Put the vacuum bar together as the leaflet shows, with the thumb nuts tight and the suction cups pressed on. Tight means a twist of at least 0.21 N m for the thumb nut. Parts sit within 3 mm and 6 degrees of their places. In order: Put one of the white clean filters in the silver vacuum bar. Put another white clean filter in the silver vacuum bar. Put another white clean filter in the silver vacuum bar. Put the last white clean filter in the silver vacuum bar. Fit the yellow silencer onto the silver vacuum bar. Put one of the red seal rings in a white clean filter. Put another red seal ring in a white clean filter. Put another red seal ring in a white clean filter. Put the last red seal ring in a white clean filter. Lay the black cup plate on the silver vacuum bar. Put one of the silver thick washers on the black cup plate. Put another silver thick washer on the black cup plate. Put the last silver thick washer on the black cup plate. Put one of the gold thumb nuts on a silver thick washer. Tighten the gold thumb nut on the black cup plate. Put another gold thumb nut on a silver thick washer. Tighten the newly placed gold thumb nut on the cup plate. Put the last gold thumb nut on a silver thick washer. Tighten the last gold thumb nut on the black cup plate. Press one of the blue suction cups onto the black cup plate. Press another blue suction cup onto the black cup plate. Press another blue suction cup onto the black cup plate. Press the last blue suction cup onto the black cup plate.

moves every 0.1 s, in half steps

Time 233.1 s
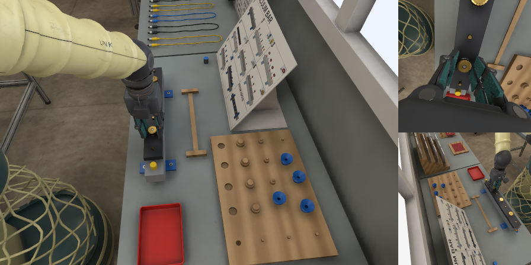C553 R460642363500600500600500509035e436510272

R500500500501396502500
R500502500500394500500e536554455
R497500502500394500500
R498500501500394500500
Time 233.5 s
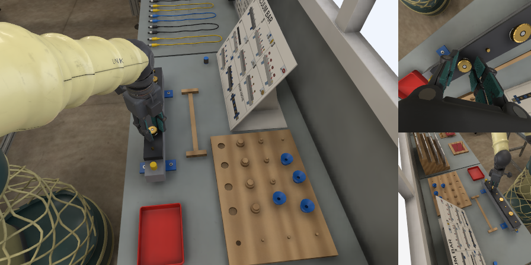C553 R460642363500600500562500578035e444522262

R500500500500394500500e527550467
R498500501500394500500
R498500501501394502500
R498500501501394502500e520542477
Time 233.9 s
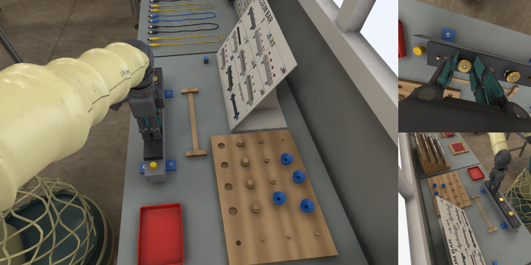C553 R460642363499600500485500599035e449531256

R500500500502394499500
R500500500502396499500e517536482
R498498501500402500500
R498500501500438500500
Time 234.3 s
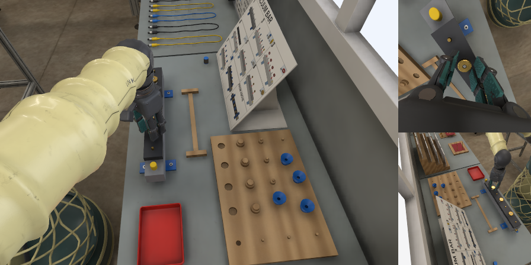C553 R460642363500600500419500559035e453539252

R498500501500478500500
hold
R500500500500500500484
R500500500
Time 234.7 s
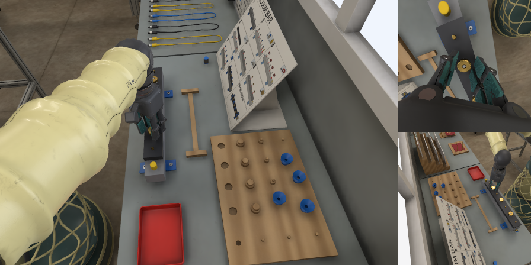C553 R460642363500600500414500551035e453540252

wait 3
R498498501500500500494
hold
hold
R498498501500544500500e496492501
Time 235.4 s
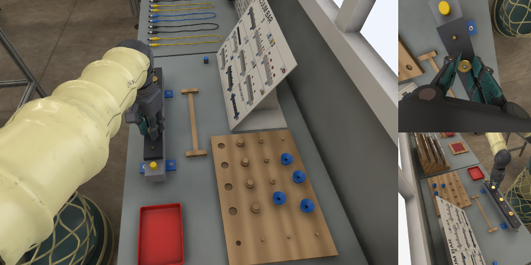C553 R460642363500600500414500551025e453540252

R498498501500586500500
R498500501500600500500e485470514
R498500501500602500500
R498500501500602500500e483464518
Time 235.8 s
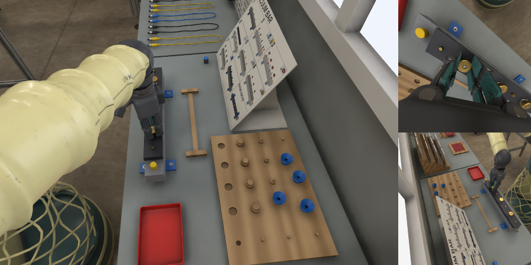C553 R460642363500600500468500595025e450534255

R498500501500600500500
R498500501500600500500e481460522
R498500501500602500500
R498500501500602500500
